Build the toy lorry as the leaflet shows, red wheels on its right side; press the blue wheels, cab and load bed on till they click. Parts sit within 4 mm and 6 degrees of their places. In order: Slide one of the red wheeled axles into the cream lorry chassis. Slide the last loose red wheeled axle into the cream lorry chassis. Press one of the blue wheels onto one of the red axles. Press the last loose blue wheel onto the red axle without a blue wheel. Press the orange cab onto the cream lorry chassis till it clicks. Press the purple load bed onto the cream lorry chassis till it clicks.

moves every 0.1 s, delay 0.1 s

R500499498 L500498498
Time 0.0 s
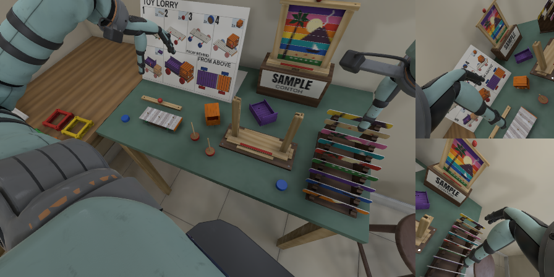C556 R567570308500600500566500575081t513490603i518589604m503589605e582489232 L462570356500600500435500424080t513510603i518411604m503411605e389558307 E542550

L500499498
R500499499e500499503 Le500499500
Re499498504
R500499499e498496505 L500499499e499494498
R500500498e498495505 Le498493497
Re498493506 Le498492497
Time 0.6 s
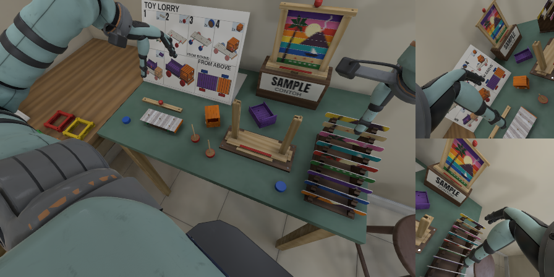C556 R568573309500600500566500575081t513490603i518589604m503589605e582490234 L463573358500600500435500424080t513510603i518411604m503411605e389559307 E542550

Re498493507 Le498492496
Re498492508 Le498491496
Re497492508 Le499491496
Re497492508 Le499492496
Re498493508 Le499492496
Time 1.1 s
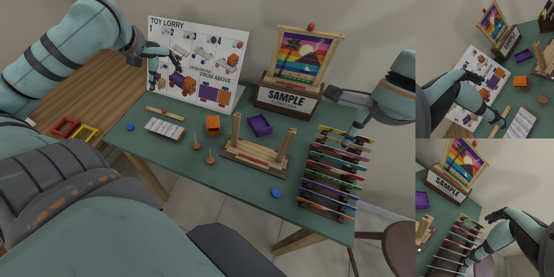C554 R571584312500600500566500575081t513490603i518589604m503589605e584496241 L467583361500600500434500424080t513510603i518411604m503411605e392565309 E542550

Re498493507 Le500492495
Re498493507 Le500493495
Re498493507 L500498498e500493495
Re498494507 Le501493495
Re498494507 L500498498e501494495
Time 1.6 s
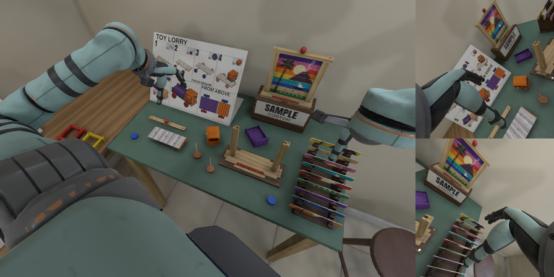C552 R575596316500600500566500575081t513490603i518589604m503589605e586503248 L470595365500600500434500425080t513510603i518411604m503411605e395572310 E542550

R500498498e499495506 Le502495496
Re499496504 Le502496496
Re499497504 Le501497497
L500497499
hold
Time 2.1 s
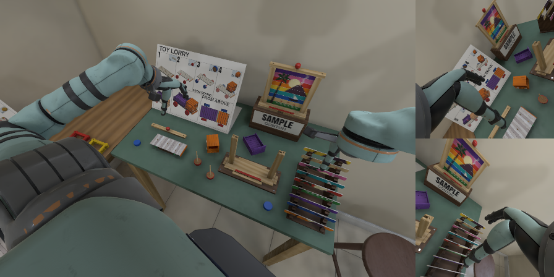C552 R576604318500600500567500575081t513490603i518589604m503589605e587509253 L472604367500600499434500425080t513510603i518411604m503411605e397578310 E542550

Re500499501 Le500500500
hold
hold
hold
hold
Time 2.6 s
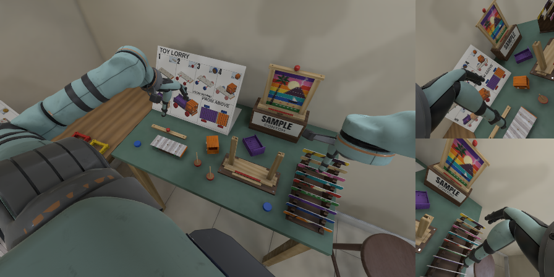C551 R577606318500600500567500575081t513490603i518589604m503589605e588511253 L472606367500600500434500425080t513510603i518411604m503411605e398579310 E542550

E496500
E476499
E446497
E414496
L501498498 E395495
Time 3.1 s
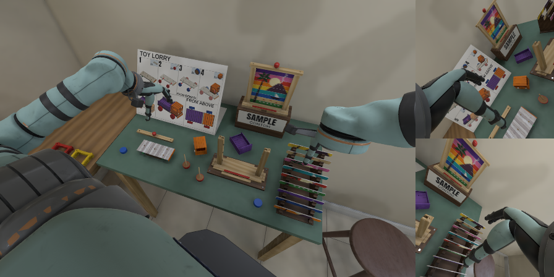C551 R564606328500600500556500583081t513490603i518589604m503589605e584511265 L454605362500600500445500416080t513510603i518411604m503411605e388579295 E534550

E394495
E412496
E445497
hold
hold
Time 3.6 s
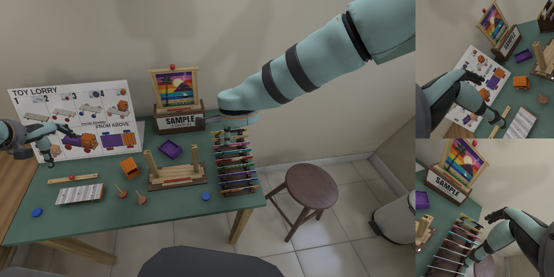C550 R513606346500600500512500599081t513490603i518589604m503589605e559511299 L400606326500600500489500401080t513510603i518411604m503411605e371580237 E507549

R501498499
hold
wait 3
B500506503
B499516509
B499527515
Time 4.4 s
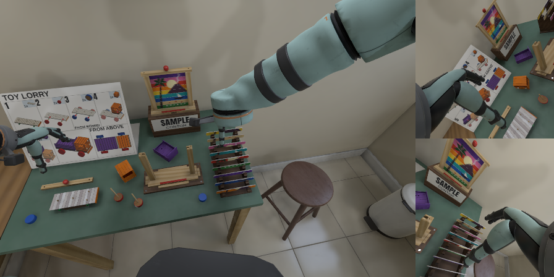C550 R511606346500600500510500599081t513490603i518589604m503589605e557511300 L398605325500600500491500400080t513510603i518411604m503411605e370580235 E506549

B499537521
B498545526
B497552530
B496557532
B496560534
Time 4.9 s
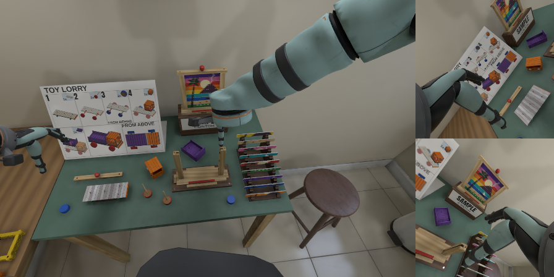C550 R511606346500600500510500599081t513490603i518589604m503589605e557511299 L397606324500600500491500400080t513510603i518411604m503411605e371580234 E506549

B496561535
B497560534
B497557532
B497552529
B498544525
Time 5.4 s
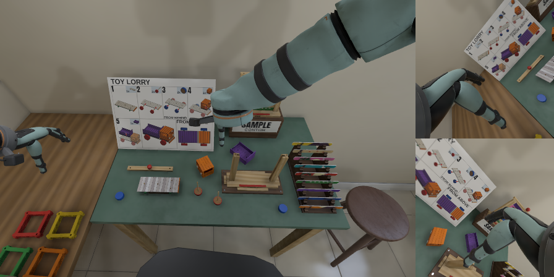C550 R512606346500600500510500599081t513490603i518589604m503589605e559511299 L398606324501600500491500400080t513510603i518411604m503411605e372580234 E506549

B498535520
L505496498 B499524514
B500513508
hold
hold
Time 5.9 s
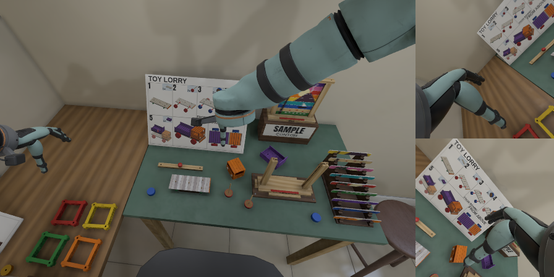C550 R513606346500600500510500599081t513490603i518589604m503589605e561511300 L400606324501600500491500400080t513510603i518411604m503411605e373579235 E506549

hold
hold
hold
hold
hold
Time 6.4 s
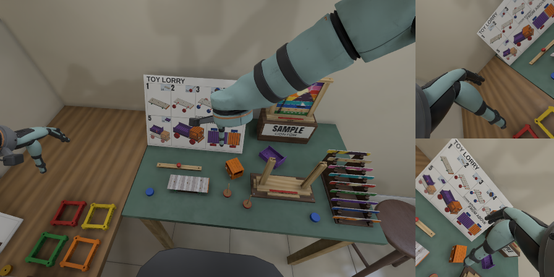C550 R511606346500600500510500599081t513490603i518589604m503589605e557511300 L398606324500600500491500400080t513510603i518411604m503411605e371580234 E506549

hold
hold
hold
R500499498
R497501496498502503500
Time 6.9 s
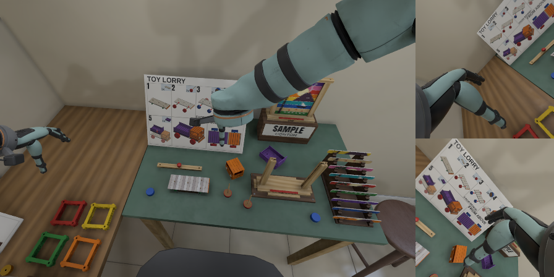C550 R511606346500600500510500599081t513490603i518589604m503589605e558511300 L398606325500600500491500400080t513510603i518411604m503411605e371580234 E506549

R493505491494506507500
R489509485490512512500e505510505
R483511478485517517500e507513506
R477511473480521522500e511519508
R471509469476526526500e514524509
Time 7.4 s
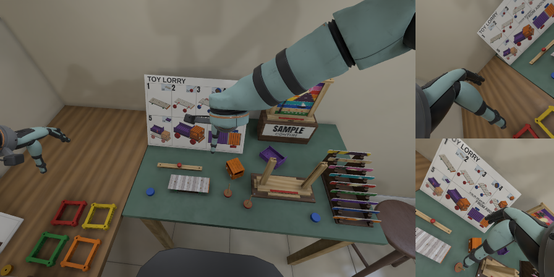C550 R505610340481597486526518595081t513490603i518589604m503590605e560515302 L398606325501600500491500400080t513510603i518411604m503411605e371580235 E506549

R466504467470532529500e518529509
R462496467464537531500e521536509
R460486470459541532500e524539507
R461474477454544534500e526539504
R466464486448547535500e528544501
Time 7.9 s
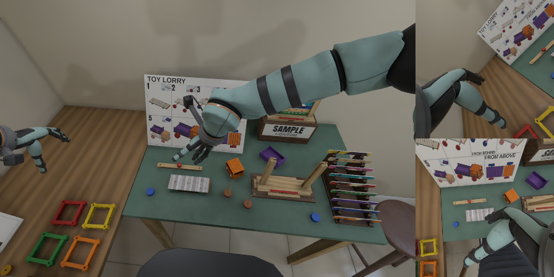C550 R483610322421554472543582537081t513490603i518589604m503590605e570531306 L398606325501600500491500400080t513510603i518411604m503411605e371580234 E506549

R475455498442549535500e531547497
R488450512438550536500e534545492
R505452524434550536500e538546486
R523460532431550534500
R540474536429548533500
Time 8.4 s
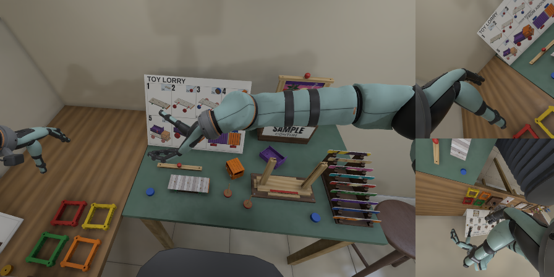C550 R472584327409496542465561429081t513490603i518589604m503590605e587553303 L398606324501600500491500400080t513510603i518411604m503411605e371580234 E506549

R552491533429547532500
R560507525430544530500
R563520514433542528500
R562529501437539525500
R558534489442536522500
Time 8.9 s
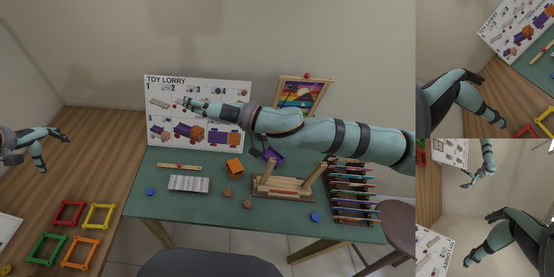C550 R501584344460553575415447493081t513490603i518589604m503590605e607571288 L398606325501600500491500400080t513510603i518411604m503411605e371580234 E506549

R552535479448533518500
R546533471454530514500
R540529467459527510500e517506472
R533525466465523506500e513506476
R526520468472519504500e511503480
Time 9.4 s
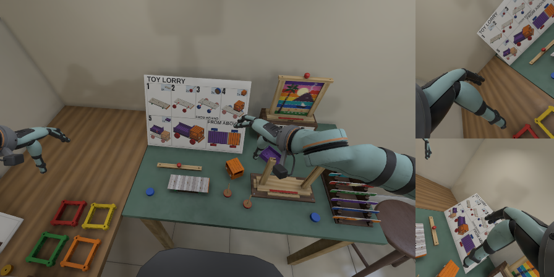C550 R529604331467592522458465584081t513490603i518589604m503590605e620578270 L398606325501600500491500400080t513510603i518411604m503411605e371580235 E506549

R521514472478515502500e509501484
R515509478483511501500e506500489
R509505485489507500500e503499494
R505501493e502499497
hold
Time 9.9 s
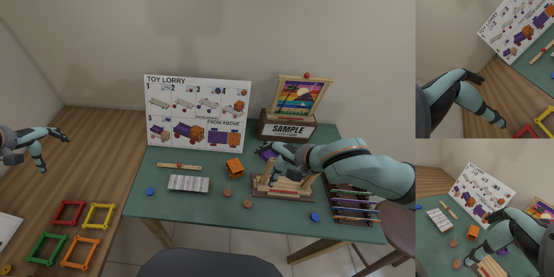C550 R538612318464593495483499599081t513490603i518589604m503590605e624579262 L398606325500600500491500400080t513510603i518411604m503411605e371580235 E506549

R501499499499500500500
hold
hold
Rm500499500
Ri498500500m500487500
Ri497500500m500460488
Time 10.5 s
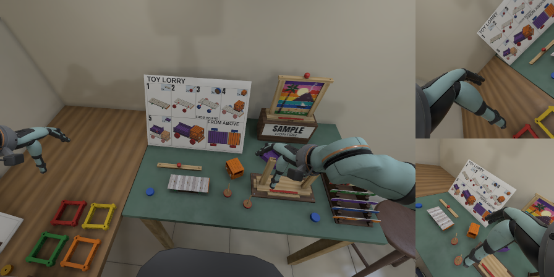C550 R539612317465593494484500599081t513490603i518589604m503590605e624579262 L398606325500600500491500400080t513510603i518411604m503411605e371580235 E506549

Ri496500500m501454471
Ri497500500m502465461
Rm502485470
hold
Rm500499494
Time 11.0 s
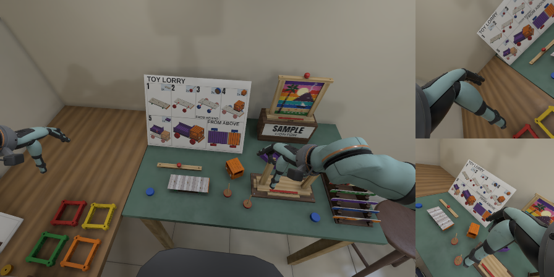C550 R539612317465593494484500599061t513490603i513589604m505538568e624579262 L398606325500600500491500400080t513510603i518411604m503411605e371580235 E506549

hold
Lm500501500
Li498500500m500513500
Li497500500m500540488
Li496500500m501546471
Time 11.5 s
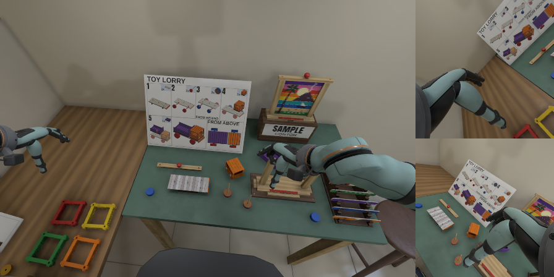C550 R539612317465593494484500599061t513489603i513588604m505537562e624579262 L398606325500600500491500400080t513510603i517411604m503419605e371580235 E506549

Li497500500m502535461
Lm502515469
hold
hold
hold
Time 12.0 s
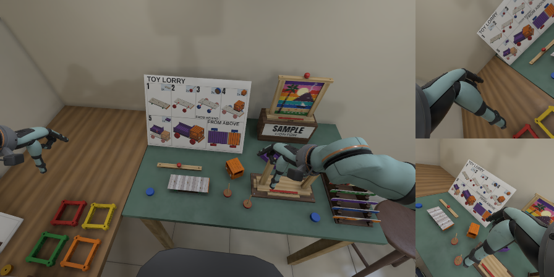C550 R539612317465593494484500599061t513489603i513588604m505537562e624579262 L398606325500600500491500400061t513510603i513411604m505463563e371580235 E506549

R500515499t500505501i500495501 L509500499501502501500t500495501i499505501
R500534499t500511501i500489501 L520503500502505503500t500489501i500510501
R501549498501500500500t500512501i500488501 L537507501503510506500t500487501i500512501
R502559498t500513500i500491499 L551510501504514508500t500488500i500513500e505512521
R501553498t500511500i500491499 L557511501506517510500t500492500i500507500e508517526
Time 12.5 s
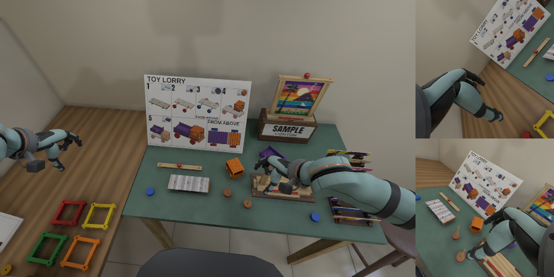C550 R539629317465593494484500599043t513501605i513576606m505537562e622587257 L409609326494600503480502402043t513499605i513423605m505463562e371581238 E506549

R501540499t500510500i500492500 L558512501507520511500t500490500i500511500m500500499e511519529
R501521499t500502500i500498500 L556512500507522513500t500497500i500502500m499500500e515522531
Rt500505500i500493500 L555512500507523513500t500494500i500506500e519524532
R500499499t499500500i499500500 L555512500507524513500t500499500i500499500e523525533
Rt500499500 L555512500508524513500t499500500e528524532
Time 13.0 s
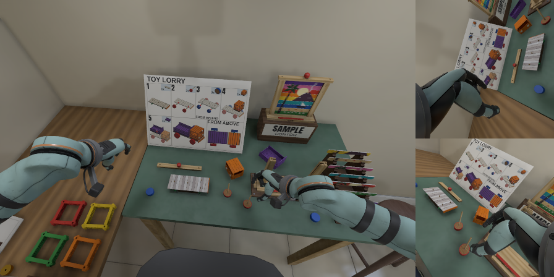C550 R539644317465593494484500599028t513511605i513566605m505537562e618596252 L439616327475594522443504418028t513489605i513433605m505463562e378592254 E506549

Rt500499500 L555512500508524513500t500501500m501500500e530523530
Rt500499500 L555512500507524514500t500501500
L554512499507524514500
L554512500507524513500
L554513500507523513500
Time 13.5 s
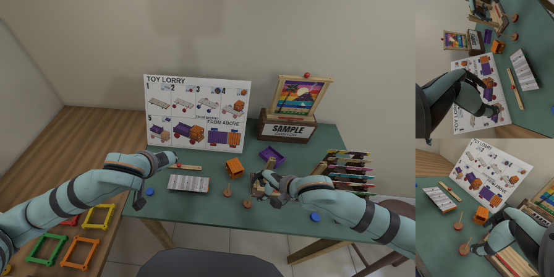C550 R539644317465593494484500599030t513510605i512568605m505537562e618596252 L469623328467581548413493451029t513490605i513431605m506463562e395604272 E506549

L554514500507521512500
L555514501506519510500
L552513501505516509500
L539509500503512506500
L525505499501507503500
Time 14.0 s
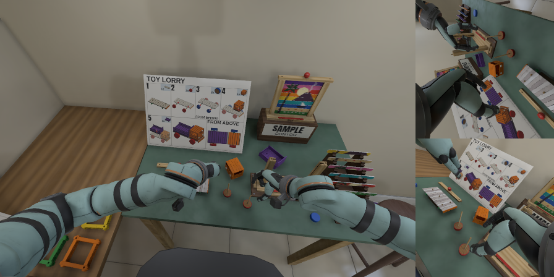C550 R539644317465593494484500599030t513510605i512568605m505537562e617596252 L498631330471568568404478481029t513490605i513431605m506463562e417609285 E506549

L511501499501503501500
L502499499
L499499500500501500500
R499499499
L499499499
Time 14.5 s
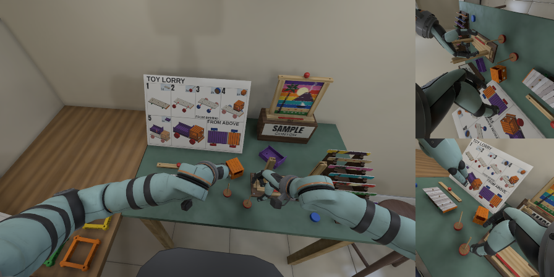C550 R539644317465593494484500599030t513510605i512568605m505537562e618596252 L503632330473566570404476486029t513490605i513431605m506463562e422609288 E506549

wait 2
R499498499 L499498499
R499497499 L498497498
R499497499
R499498499
hold
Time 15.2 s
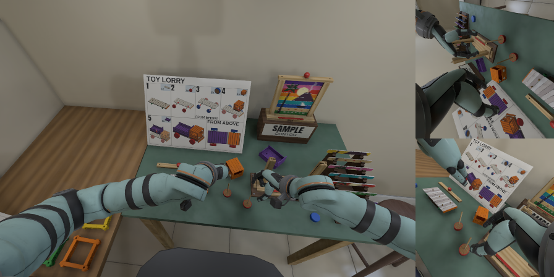C550 R539644317465593494484500599030t513510605i512568605m505537562e618596252 L503632330473566570404476486029t513490605i513431605m506463562e422609288 E506549

hold
R498504499
R497511498
R496522497
R495530497
R495533497
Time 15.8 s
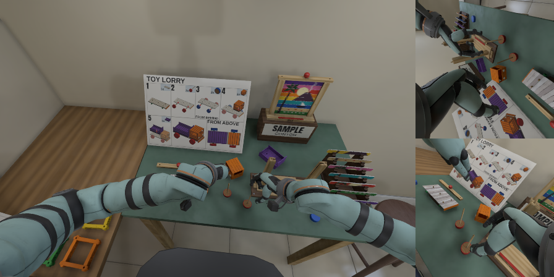C550 R538650316464593494484500599030t513510605i512568605m505537562e616599250 L503632330473566570404476486029t513490605i513431605m506463562e422609288 E506549

R495533496
R496528497
R497521498
R498513499
R499506499
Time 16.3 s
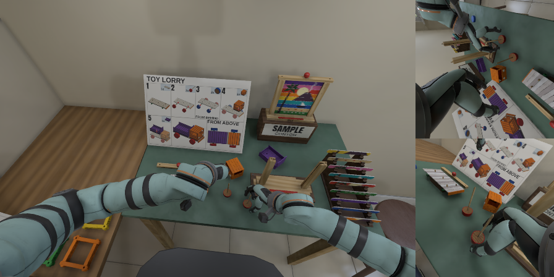C550 R536667315464593494484500599030t513510605i512568605m505537562e609607247 L503632330473566570404476486029t513490605i513431605m506463562e422609288 E506549

hold
R499499499
Rt500503500i500497500
Rt500505500i500495500
Rt500505500i500495500
Rt500505500i500495500
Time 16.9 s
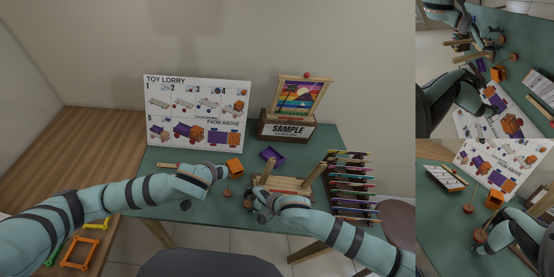C550 R535669315465593494484500599027t513512605i512566605m505537562e608608247 L503632330473566570404476486029t513490605i513431605m506463562e422609288 E506549

Rt500504500i500495500
Rt500504500i500495500
Rt500504500i500494500
Rt500505500i500494500
Rt500501500i500499500
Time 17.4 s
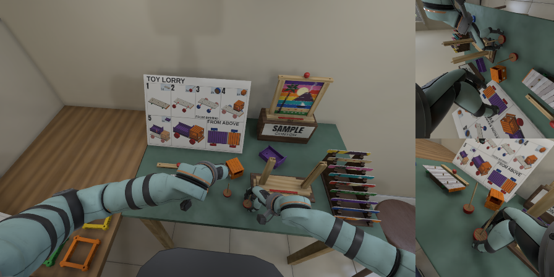C550 R535669315465593494484500599017t513518605i513559606m505537562e608608247 L503632330473566570404476486029t513490605i513431605m506463562e422609288 E506549

Rt500505499i501494499
Rt501510497i502489497m500500497
Rt501514497i502486496
Rt501513497
Rt501515497i501486496m500500497
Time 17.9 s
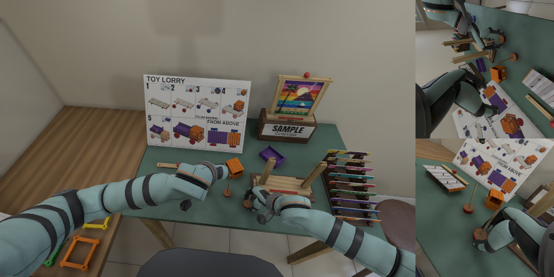C550 R535669315465593494484500599015t513520604i513557605m505537560e608608247 L503632330473566570404476486029t513490605i513431605m506463562e422609288 E506549

hold
Rm500500497
hold
R500498499m500500498
R500494499
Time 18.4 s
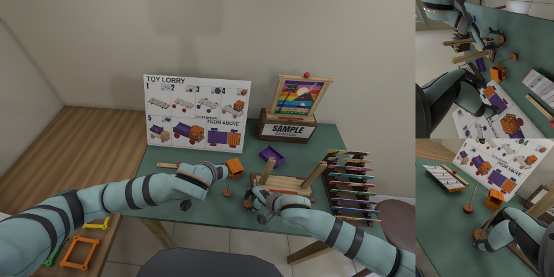C550 R535669315465593494484500599014t513520605i512557605m505537556e608608247 L503632330473566570404476486029t513490605i513431605m506463562e422609288 E506549

R499486499m500500498
R499472500498501499500
R500458501496501499500e512482515
R499447502493502499500m500501499e514475524
R498440502490503499500
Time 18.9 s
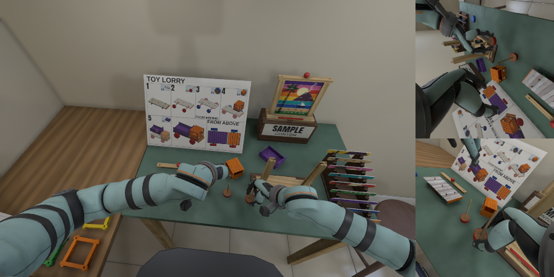C550 R535654315465593491486504599014t513520605i512557605m505537554e612604250 L503632330473566570404476486029t513490605i513431605m506463562e422609288 E506549

R498437502489503499500
R499435503488503498500
R499435503488503498500
R498436503488503498500
R494442506487503498500
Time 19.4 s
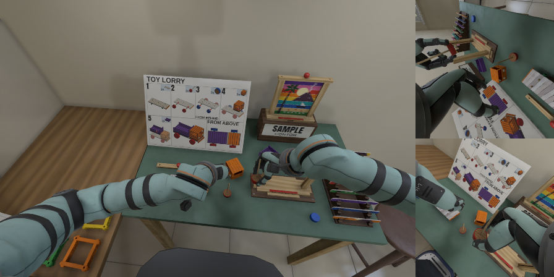C550 R535620316467591474492524597015t513520605i512557605m505538553e617586268 L503632330473566570404476486029t513490605i513431605m506463562e422609288 E506549

R487450511486504498500
R474465520484505498500
R463482529483505498500
R457496533483505498500
R457505532484505498500
